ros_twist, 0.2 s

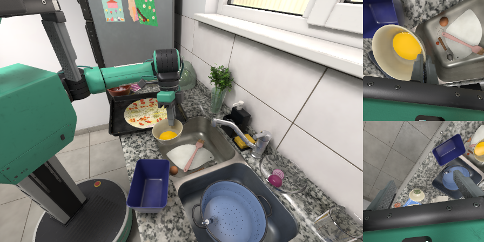R 498 -85 1379, 0 0 -100, 0 100 0, 110. L 537 238 1099, 17 -18 -97, -10 97 -20, 3. Camera 724 -175 1479, -26 72 -64, 93 37 4

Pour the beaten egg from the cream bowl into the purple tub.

right_twist: {linear: {x: 0.000, y: 0.000, z: 0.000}, angular: {x: 0.00, y: 0.00, z: 0.00}}
right_gripper: {position: 0.110}
left_twist: {linear: {x: 0.063, y: -0.195, z: -0.008}, angular: {x: 0.44, y: -0.36, z: -0.42}}
left_gripper: {position: 0.000}
